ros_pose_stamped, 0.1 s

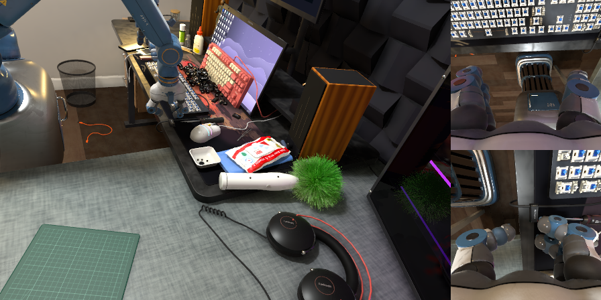R 493 -158 57, 7 12 -99, 99 -10 5, 28, tips 0 -26 108, 15 24 109, -15 24 109. L 495 85 176, 0 0 -100, 0 -100 0, 115, tips 0 72 116, 15 -71 117, -15 -71 117. Camera 215 -976 583, 43 67 -60, 89 -43 16
right_pose: {position: {x: 0.4926, y: -0.1577, z: 0.0569}, orientation: {x: -0.740, y: -0.669, z: -0.067, w: 0.023}}
right_gripper: {position: 0.0276}
right_thumb: {thumb_x: 0.0000, thumb_y: -0.0258, thumb_z: 0.1076}
right_index: {index_x: 0.0153, index_y: 0.0244, index_z: 0.1094}
right_middle: {middle_x: -0.0153, middle_y: 0.0244, middle_z: 0.1094}
left_pose: {position: {x: 0.4946, y: 0.0848, z: 0.1761}, orientation: {x: -1.000, y: 0.000, z: 0.000, w: 0.000}}
left_gripper: {position: 0.1146}
left_thumb: {thumb_x: 0.0000, thumb_y: 0.0720, thumb_z: 0.1156}
left_index: {index_x: 0.0152, index_y: -0.0707, index_z: 0.1173}
left_middle: {middle_x: -0.0152, middle_y: -0.0707, middle_z: 0.1173}

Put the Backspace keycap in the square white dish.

right_pose: {position: {x: 0.4965, y: -0.1476, z: 0.0495}, orientation: {x: -0.754, y: -0.652, z: -0.072, w: 0.026}}
right_gripper: {position: 0.0288}
right_thumb: {thumb_x: 0.0000, thumb_y: -0.0264, thumb_z: 0.1085}
right_index: {index_x: 0.0153, index_y: 0.0250, index_z: 0.1098}
right_middle: {middle_x: -0.0153, middle_y: 0.0250, middle_z: 0.1098}
left_pose: {position: {x: 0.4943, y: 0.0847, z: 0.1762}, orientation: {x: -1.000, y: 0.000, z: 0.000, w: 0.000}}
